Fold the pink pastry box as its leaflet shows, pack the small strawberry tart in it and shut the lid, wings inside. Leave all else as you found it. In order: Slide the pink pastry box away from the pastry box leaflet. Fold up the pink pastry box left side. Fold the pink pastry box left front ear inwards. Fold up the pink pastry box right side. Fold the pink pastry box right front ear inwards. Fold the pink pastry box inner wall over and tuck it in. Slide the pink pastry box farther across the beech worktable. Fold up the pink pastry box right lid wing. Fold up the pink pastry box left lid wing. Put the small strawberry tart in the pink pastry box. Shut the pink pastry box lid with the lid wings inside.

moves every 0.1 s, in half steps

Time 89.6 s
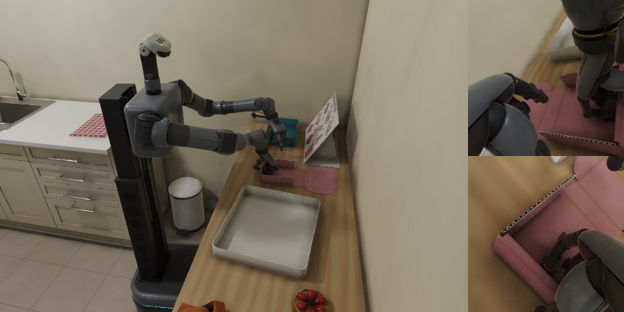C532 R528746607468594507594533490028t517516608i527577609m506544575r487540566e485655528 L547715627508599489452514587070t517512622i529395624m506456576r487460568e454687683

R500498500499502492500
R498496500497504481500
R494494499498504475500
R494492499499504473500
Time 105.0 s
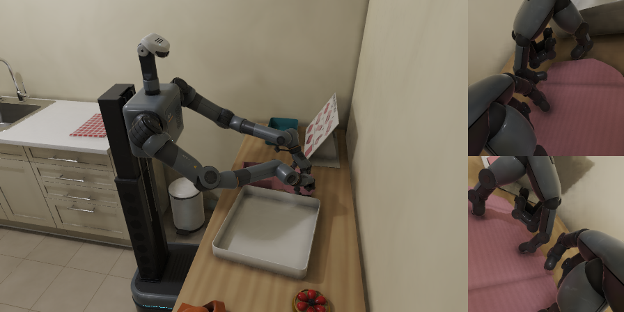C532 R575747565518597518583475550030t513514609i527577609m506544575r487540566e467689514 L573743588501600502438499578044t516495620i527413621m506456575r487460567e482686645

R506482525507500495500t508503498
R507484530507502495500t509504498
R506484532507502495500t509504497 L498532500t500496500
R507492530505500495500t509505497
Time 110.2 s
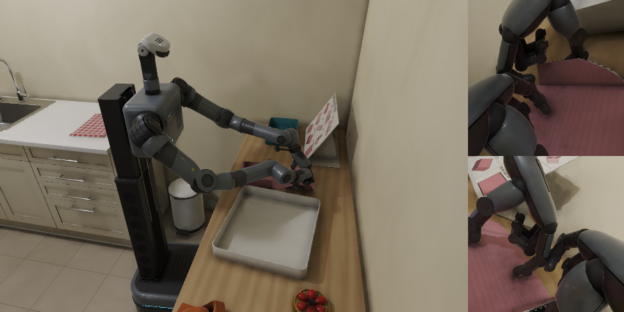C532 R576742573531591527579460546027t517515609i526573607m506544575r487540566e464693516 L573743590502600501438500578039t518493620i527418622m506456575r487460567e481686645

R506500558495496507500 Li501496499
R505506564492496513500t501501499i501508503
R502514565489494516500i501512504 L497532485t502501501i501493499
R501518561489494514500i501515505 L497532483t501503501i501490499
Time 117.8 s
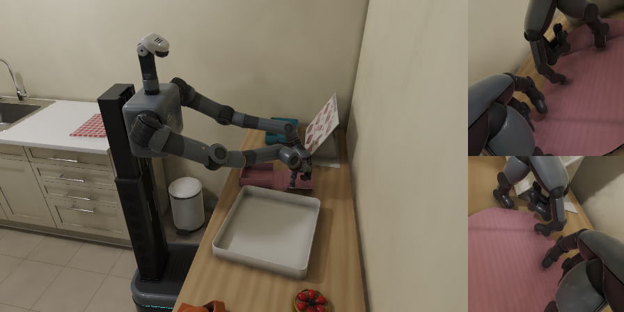C532 R572747584499600505585498553044t517505620i527586621m506544575r487540566e476677534 L580745611512598486446518582031t513487609i527423609m506456575r487460567e482684650

R496536499 L505490485492500499500t506497499
L503486484492498497500
Ri500506500 L503486482492498497500t507495498
Rt503502500 L504488480492500499500t508495497
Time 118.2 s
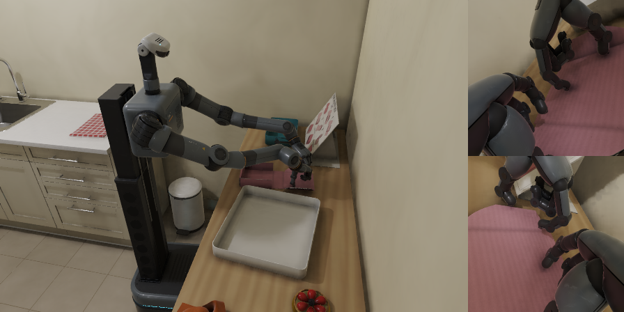C532 R572747584499600505585498553044t517504620i527586621m506544575r487540566e476677533 L580743611515597483446522581031t513488609i527423609m506456575r487460567e480686652

L504494480t509494497
hold
Ri500506501 Lt509494496
Rt503502501 Lt509494496
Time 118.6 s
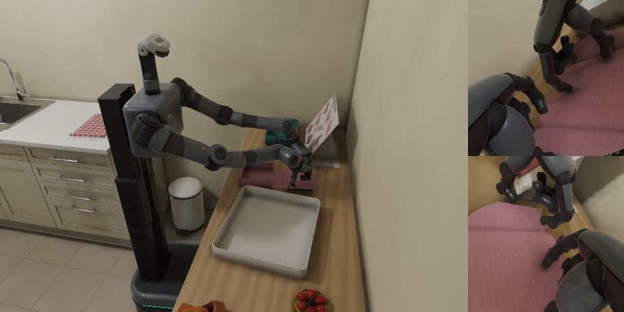C532 R572747584499600505585498553044t517505620i527587621m506544575r487540566e476677533 L580741611515597482447523581029t515485609i527423609m506456575r487460567e480685653

Lt509495496
Lt509496497
hold
Lt508498498
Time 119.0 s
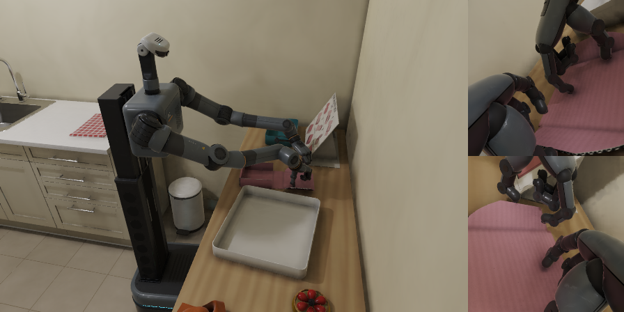C532 R572747584499600505585498553043t517506620i527587621m506544575r487540566e476677533 L580740611515597482447523581026t517482607i527423609m506456575r487460567e480685653

Lt508499499
hold
R498536502t503500500
Lt507500499
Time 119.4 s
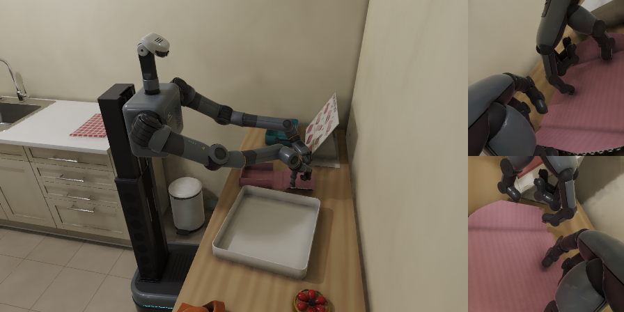C532 R572747584499600505585498553044t517506620i527587621m506544575r487540566e476677534 L580740611515597482447523581026t518483607i527423609m506456575r487460567e480685653

R498536502 L502508476496498499500
L503502472e491508506
L503498470494498499500t507500499e493506507
Rt503500500 L501494470492498499500t507500500
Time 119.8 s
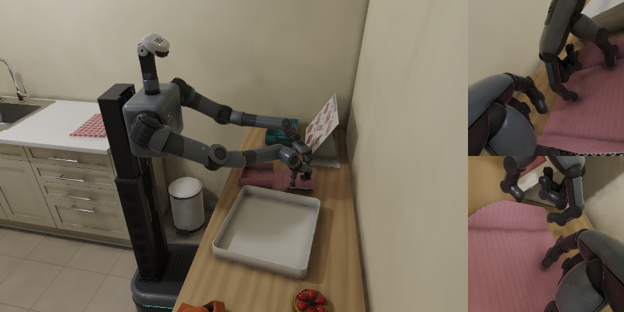C532 R572747584499600505585498553044t517505620i527587622m506544575r487540566e476677534 L580737609516597480447526581027t519483607i527423609m506456575r487460567e480685654

Ri501506500 L501498472
L502502476494498499500t504501500
R498536500 L503506484
L505508497t498501500
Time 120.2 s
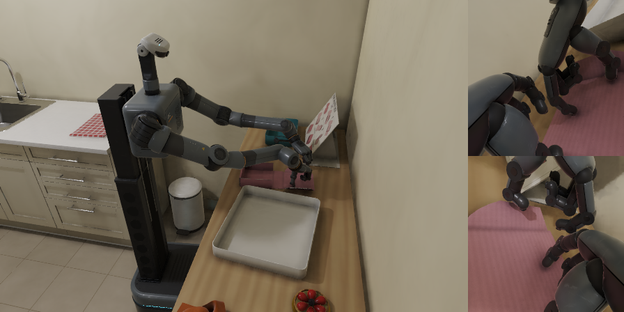C532 R571747584499600505585498553044t517506620i527588621m506544575r487540566e476677534 L579736604517596477447528580027t523483607i527423609m506456575r487460567e478687654

R498536500 L511512526502498502500t495501500
R498536502 L516524558509498508500t495501500
L516544558512500510500t496501500
L512564537511500508500
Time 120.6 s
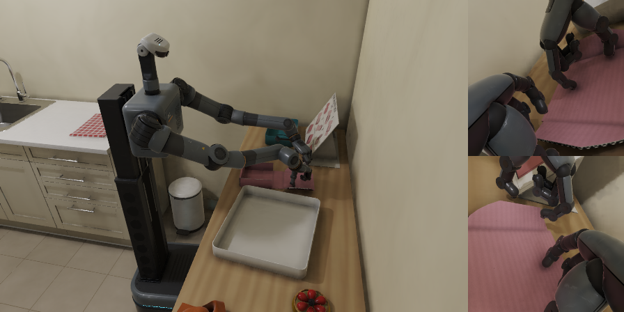C532 R572747584499600505585498553044t517505620i527587621m506544575r487540566e476677534 L580742614513598484446521581028t518484607i527423609m506456575r487460567e481684654

L508556514505500505500
R498536502 L508528503
R498536502
R498536502
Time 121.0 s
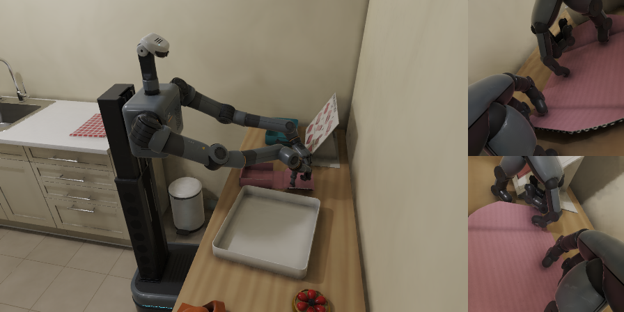C532 R572747584499600505585498553044t517505620i527587621m506544575r487540566e476677535 L581746615512598485445519581028t517484607i527423609m506456575r487460567e483682651

L508512501
R498536500
L506512501
Rt504499501 L506512501
Lt499501500
L505512495t499501501
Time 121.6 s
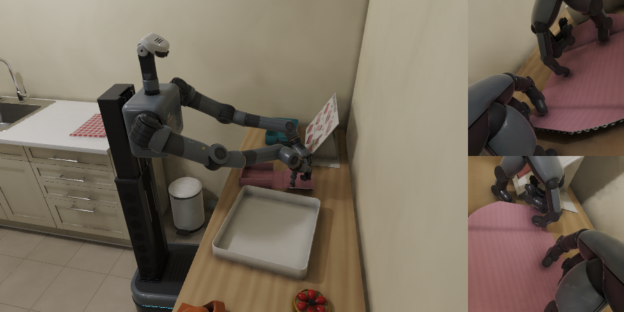C532 R572747584499600505585498553044t517506620i527587621m506544575r487540566e476677534 L581746615512598485445519581028t518484607i527423609m506456575r487460567e483682650

L504514487
Ri500505501 L502514478
L500512476496502499500
L502506480494500497500t501501501
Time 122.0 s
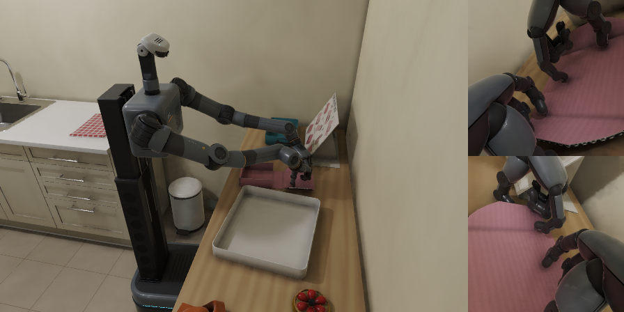C532 R572747584499600505585498553044t517505620i527587622m506544575r487540566e476677534 L580746611512598485445520582028t516484608i527423609m506456575r487460567e482683650

L503500484491500494500
Rt503499500 L502490488487500492500
R496536499 L502478488485500491500t501500500
Rt503500500i500507500 L499474482483500491500t501499499
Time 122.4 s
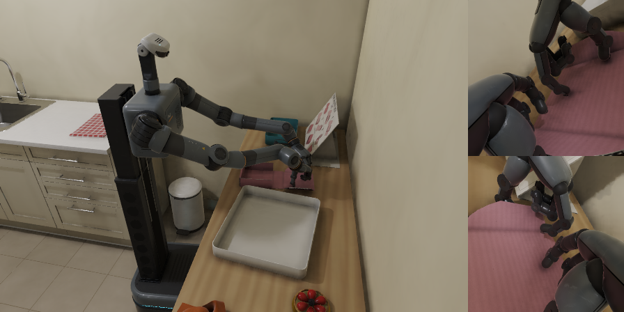C532 R572747584499600505585498553044t517505620i527587622m506544575r487540566e476677534 L580743608518596477447529580029t517485609i527423609m506456575r487460567e479687653

L500476476481500491500
L501482470487500494500
L503490464494500497500
L502500458505500505500t502498499
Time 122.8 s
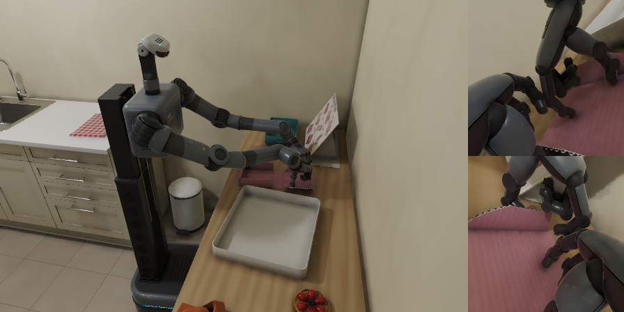C532 R572747584499600505585498553044t517505620i527587621m506544575r487540566e476677533 L579738603523592469449539577030t516486609i527423609m506456575r487460567e475690654

L501514449516500513500
Rt503500501 L501520451516502513500t502497498
R499536504 L500524457i500494502
R501536504 L498522479498506500500i501491504
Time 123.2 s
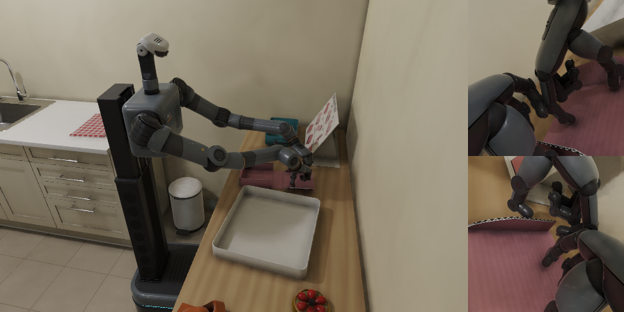C532 R571747583499600507585497552043t517507620i527589623m506544575r487540566e476678532 L579737600519595476445531578024t517484608i526431606m506456575r487460567e478688652

R501536506t503497501 L499516504487506492500t502498499i501489505
L504516523i501488504
Rt502496501i500504498 L507522538504502501500t502500500i501490502
R500536502 L509494540t502501500
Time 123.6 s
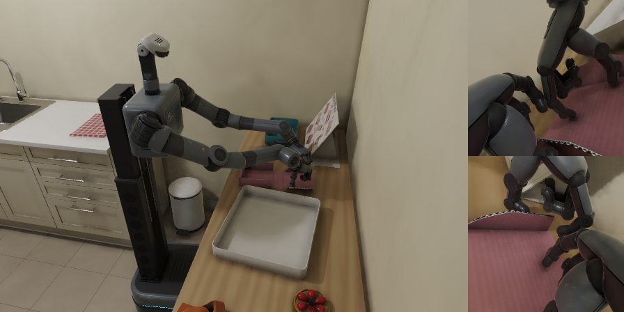C532 R571747584499600506585498553044t518506620i527589621m506544575r487540566e476677533 L579738604522593470448537577028t518482607i527419611m506456575r487460567e476689653

R498536502 L510448536t501502500i500503499
R496534501i500501500 L507442526i499505498e497482536
Ri500501501 L504476513502500502500t499501501i500505499e500488520
Rt502498501i500500501
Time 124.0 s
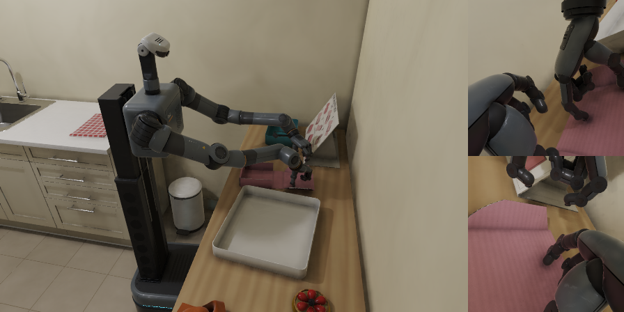C532 R572747584498600505585499552046t517505620i528591620m506544575r487540566e476676535 L579729609521594472448535578028t519484607i527422609m506456575r487460567e476687659

Ri500499501 Lt499501500
Rt502498501i500499501
Ri500499501
Ri500498501 L506506501t499500500
L508508501
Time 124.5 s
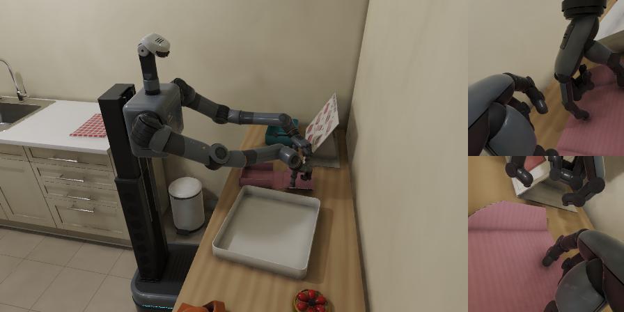C532 R572747584499600505585499552046t517504621i528589621m506544575r487540566e476677535 L579729609521594472448535578028t518484607i527423609m506456575r487460567e476687659

R494536497t502499500 L510510500
Rt502500500
Ri500498500
hold
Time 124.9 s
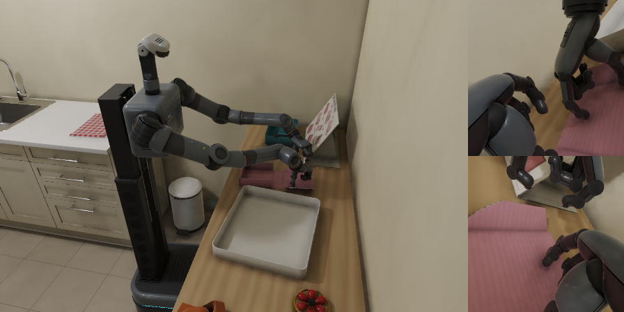C532 R572747584499600505585498552046t517504620i527589621m506544575r487540566e476677534 L580730609521594472448535578028t517484607i527423609m506456575r487460567e477686659

Rt502501500
R494524499i500497501 L510510500504502503500
R496496499i500496501 L517520497513506508500
R496462501 L521532494518510511500
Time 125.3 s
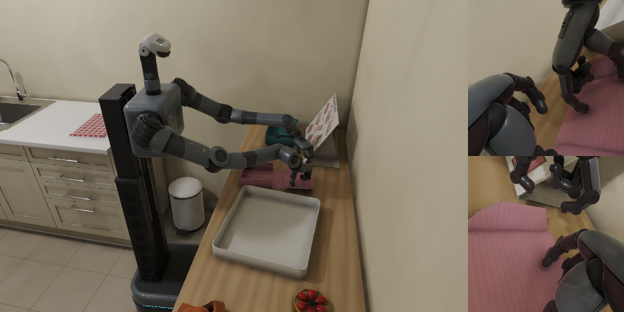C532 R571746584498600505585499552044t518505620i527587622m506544575r487540566e475678532 L582733609517596477449528581028t517484607i527423609m506456575r487460567e479685657

R496426501t500501500 L519540495517510509500
R486418501t499500500i500501500 L507544495513506506500
R465432502t498500500e493510448 L501540496
R442456506500498500500e483520438 L498530500
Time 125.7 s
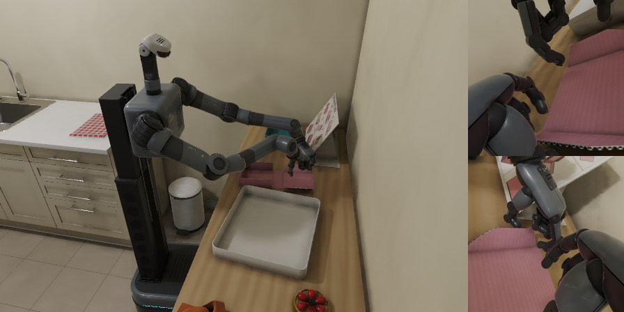C532 R566730585499600505585498552044t517505620i527587622m506544575r487540566e475681522 L584742608512598483451520585028t517484607i527423609m506456575r487460567e487678646

R419482512e470536442 L500516502500500500500
R401496519500498502500
R391500521502496502500
R387498520
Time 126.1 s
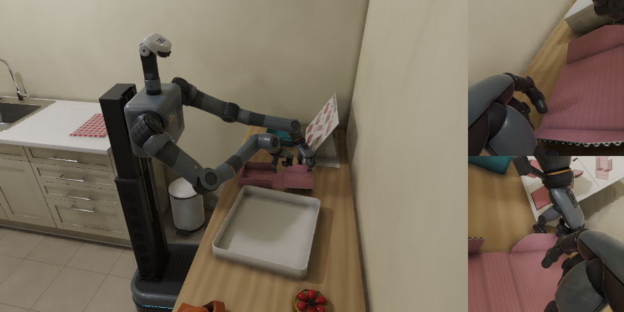C532 R545729588499600506584498554044t517505620i527587622m506544575r487540566e466690511 L584743609511598483451520585028t517484607i527423609m506456575r487460567e488677645

R385500520500496502500
R391502517
R408512514
R429526511500498502500
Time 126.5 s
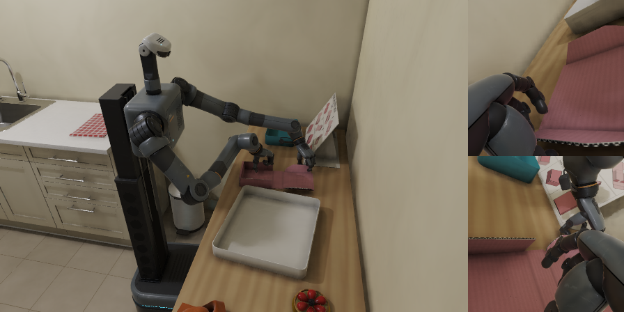C532 R524730592499600506584498555044t517505620i527587622m506544575r487540566e455698505 L584743608512598483451520585028t517484607i527423609m506456575r487460567e488677645

R454548508
R475560506
R489562502
R498556502
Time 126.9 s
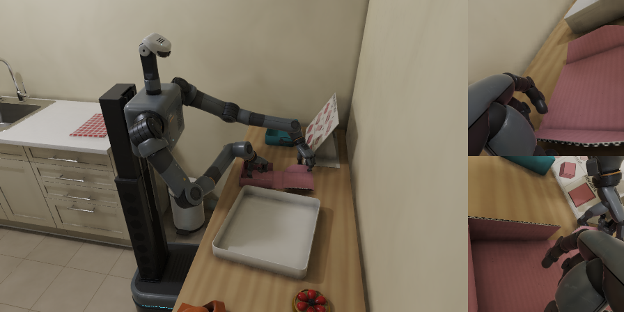C532 R519742593498600505583499555044t517505620i527587622m506544575r487540566e449702505 L584743609512598483451520585028t517484607i527423609m506456575r487460567e488677645

R500546502
R500536502e498502500
R500532500
R499532496i500501500
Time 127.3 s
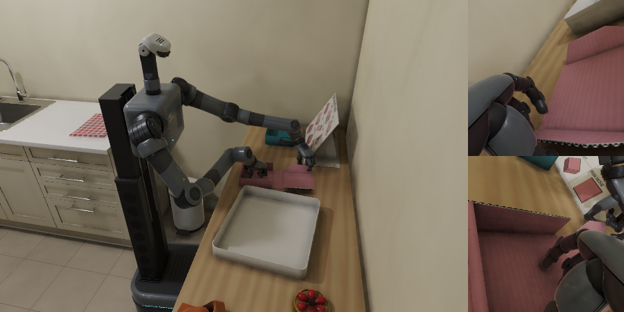C532 R519747593499600506583498556044t517505620i527586622m506544575r487540566e448703505 L583742608512598483451520585028t517484607i527423609m506456575r487460567e487678645

Ri500502500
R499532496
hold
Ri500502500
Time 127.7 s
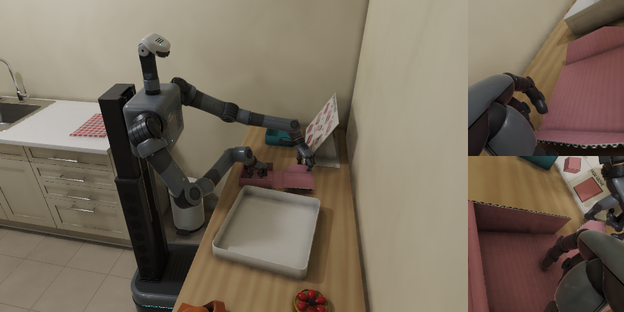C532 R519747593498600506583498555044t517505620i527587621m506544575r487540566e448703505 L583742608512598483451521585028t517484607i527423609m506456575r487460567e487678645

hold
hold
L504502503
hold
Rt501500501 L504502503
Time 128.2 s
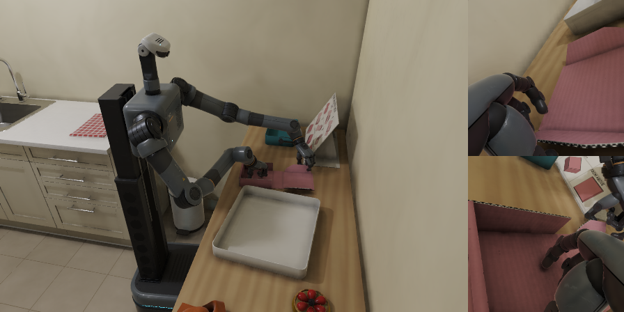C532 R519747593498600506583498556044t517505620i527587621m506544575r487540566e448703505 L583742609512598483451521585028t517484607i527423609m506456575r487460567e487678645

Ri500502501
Ri500503501
Lt500498500i500502500
Lt500495500i499505500
hold
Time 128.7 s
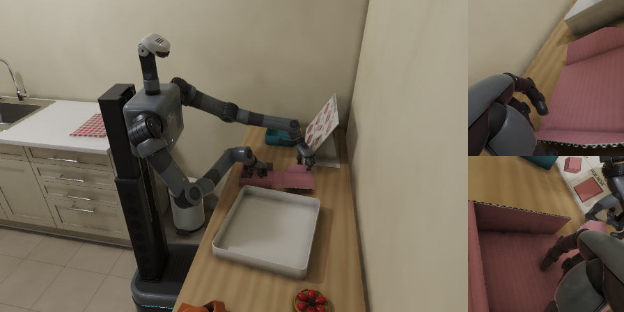C532 R519747593498600506583498556043t517506620i527587622m506544575r487540566e448703505 L583742609512598483451521585023t517481607i526426609m506456575r487460567e487678646

Lt500496500i499505500
Li499505500
Lt500498500i499505500
Lt500498500i499505500
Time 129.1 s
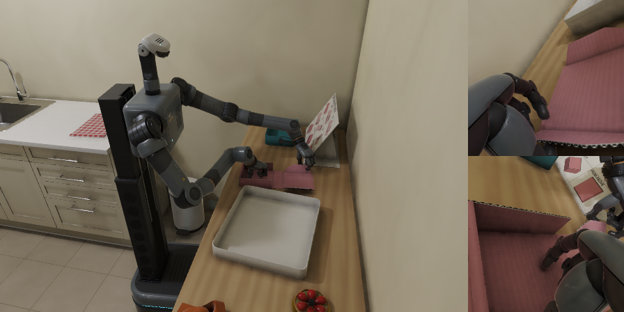C532 R519747593498600506583498556043t517506620i527587622m506544575r487540566e448703505 L583742609512598483451521585017t517478608i526432609m506456575r487460567e487678646

Ri501504500 Lt500497500i499505500
Lt500497500i499505500
Lt500497500i499505500
Rt501499500 Lt500499500i499506500
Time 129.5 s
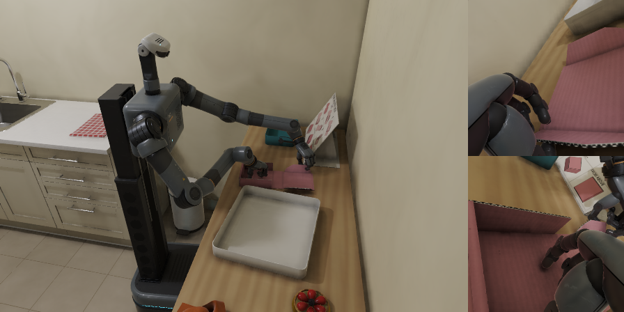C532 R519747593498600506583499556043t517506620i527587621m506544575r487540566e448703505 L583742609512598483451521585010t517474608i525439609m506456575r487460567e487678646

Lt500502500i499506500
Li499506500
Li499506500
Li499506499
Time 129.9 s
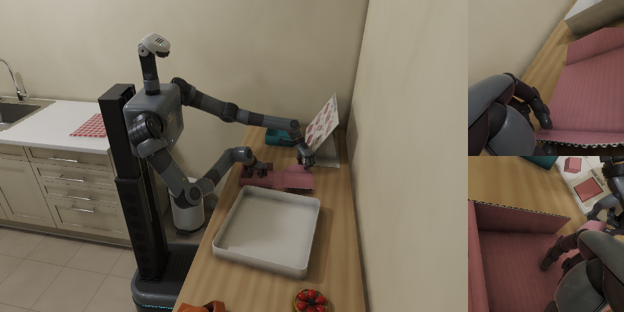C532 R519747593498600506583498556044t517505620i527587621m506544575r487540566e448703505 L583742609512598483451521585008t517476608i524446610m506456575r487460567e487678646

Lt501495499i500503498m500500499
Ri501505500 Lt500499500i500502500
Lt500495500
Lt500494498i499505497m500500499r500500499
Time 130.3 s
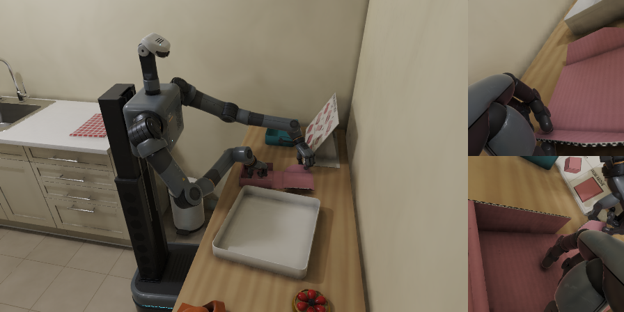C532 R519747593498600506583498556044t517506620i527587621m506544575r487540566e448703505 L583742609512598483451521585004t517473608i524449609m506456574r487460567e487678646

Rt501499501 Lt502485495i499513491m500500497r500500497
Lt502484492i499516488
Lt503485493i499516488m500500497r500500497
Lt503484492i499517487m500500497r500500497
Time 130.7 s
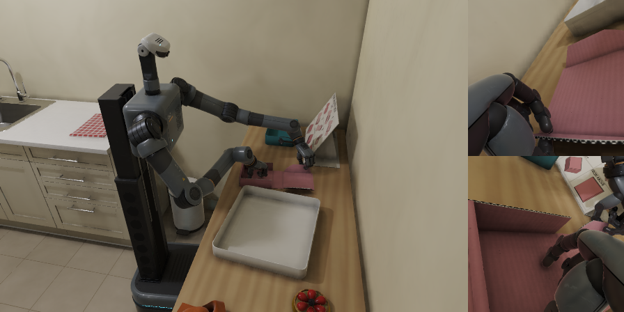C532 R519747593498600506583499556044t517506620i527588621m506544575r487540566e449703505 L583742608512598483451521585000t517469607i524451608m506456571r487460563e487678646

Ri500503501 Lm500500497r500500497
Rt500498501 Lm500500497r500500497
Lm500500497r500500497
Rt501497501
Li499516487m500500497r500499498
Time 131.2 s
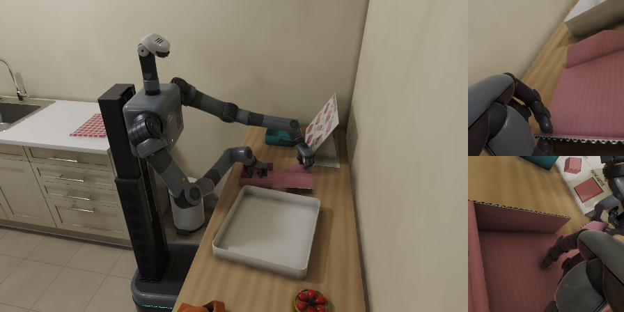C532 R519747593498600506583498556044t517506620i527588622m506544575r487540566e448703505 L583742608512598482451521585000t516468607i524451608m506456567r487460559e487678646

Ri500503500 L505496507
L501480506502498502500
L491456504t504481491i499519485m500499498r500499499
L479432502502498500500
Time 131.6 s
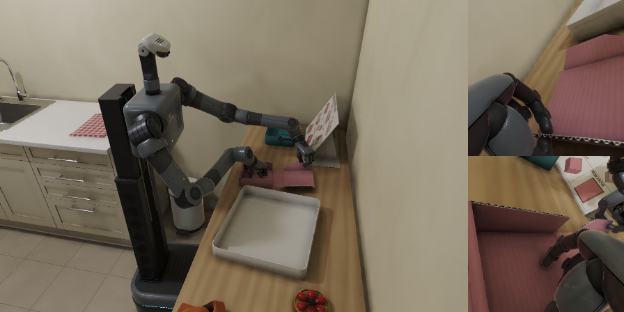C532 R519747593498600506583498556044t517506620i527589621m506544575r487540566e449703505 L582737608512598483451521584000t516468606i524453607m506456564r487459557e484681651

Ri500501500 L463420501500498498500
L449416503499500496500
L428418503499500494500
Rt502497500 L406424505499500492500t508481490i499515487r500499499
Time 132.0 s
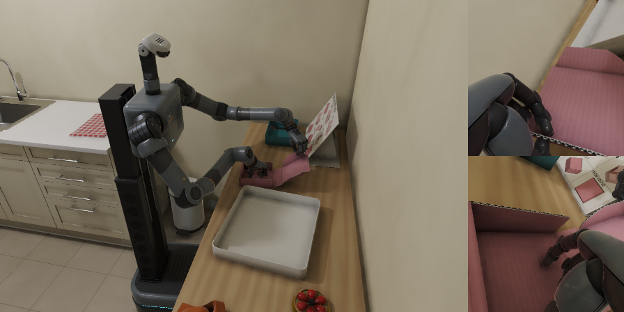C532 R519747594498600506583499556045t516505620i527588621m506544575r487540566e449702505 L570719608516597483451523584000t512467607i524456607m506455563r487458557e472686667

Ri500501500 L385440507498500489500
Ri500500501 L372460509498502489500
L374484510498502491500
L384508509499502494500t512482489
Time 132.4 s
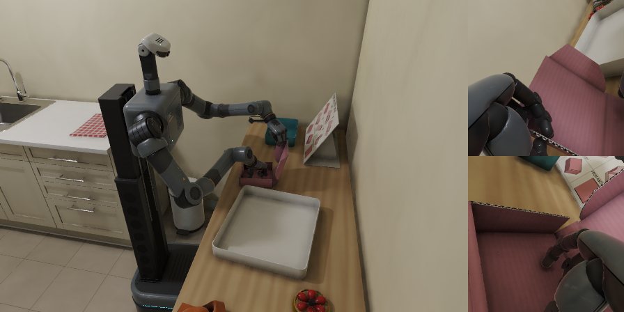C532 R519747594498600506583498556045t516504620i527588621m506544575r487540566e448703505 L545708611527595482454529584000t509466607i524458606m506455561r486457556e450690683

L420524506
L467532502499500504500t514481488i499511489
Rt502498501 L505540497
Ri500499500 L519544495
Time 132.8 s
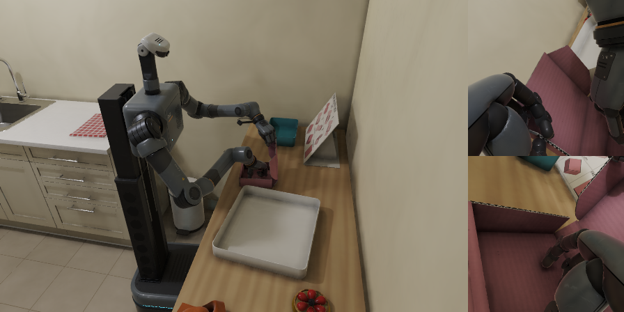C532 R519747594499600506583497556045t516505620i527588622m506544575r487540566e448703505 L536710612531593482455531584000t508465607i524457607m506454562r486458555e440691686

L520542493499502508500t515482487i499512487
Rt502499501 L521534496t504498500i500495503m500500501r500500501
L516528499500500502500m500500502r500500502
L514522501m500501503r500501503
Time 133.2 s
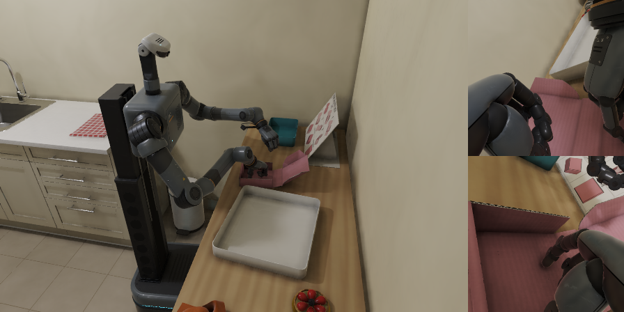C532 R519747594498600506583498556045t517505620i527588621m506544575r487540566e448703505 L539717611528594481455530584000t515456603i523460603m506455564r486457557e442693684

Rt502499501i500498500 L537504499501500504500t503504502i500494503m500501503r500501503
L575482491501500508500t503504502m500501503r500501503
L599480490502500513500t503503501i500496502m500500503
Ri500497501 L605492491502500513500t503502501i500498502
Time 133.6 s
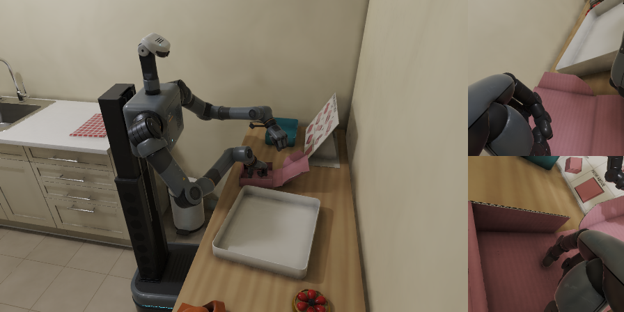C532 R519747594498600506583499556045t517505620i527588621m506544575r487540566e449702505 L552715609523596482453527584000t515456603i524459603m506456568r487459560e456690679

L577502492501500508500r500500501
L535502496
hold
hold
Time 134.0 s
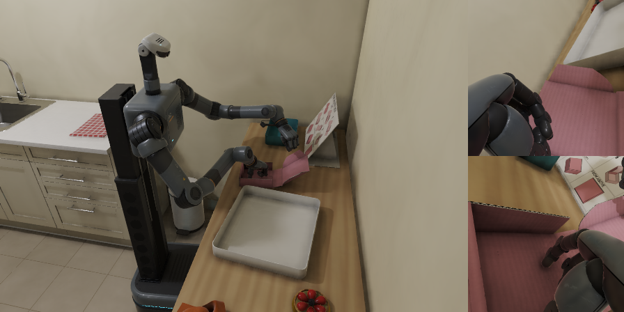C532 R519747594498600506583498556045t517505620i527588622m506544575r487540566e449702505 L561715608519596482452525584000t515456604i523459604m506456569r487459561e465688674

Ri500497500
hold
hold
L504504501
Rt502500500
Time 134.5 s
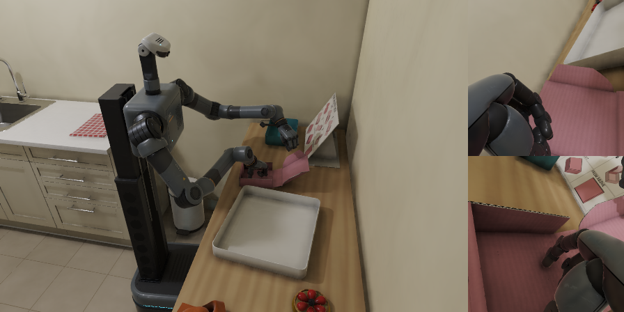C532 R519747594498600506583498556045t517505620i527588621m506544575r487540566e449702505 L561715608520596482452526584000t515456604i523459604m506456569r487459561e465688674

hold
hold
Ri500496500
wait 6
Ri500495500
Rt502501500
hold
Ri500495501
hold
hold
hold
